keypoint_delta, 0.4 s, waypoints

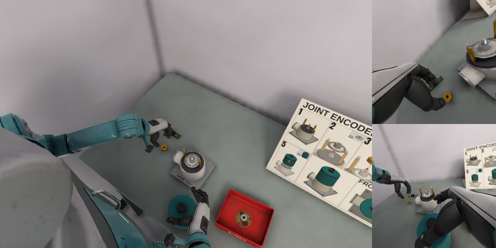R -64 768 242, -58 62 53, 67 0 74, 96, tips 15 -13 123, 24 106 124, 7 106 125. L -152 818 516, 0 100 0, -62 0 -78, 40, tips 15 -19 124, 24 -74 126, 7 -74 125. Base. Camera 893, -6 81 58, 100 7 0

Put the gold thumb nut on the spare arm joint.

R500500500t501500500i500500500m500501500 L498561502504500503495500499t500499500i500500500m500500500 B500500500
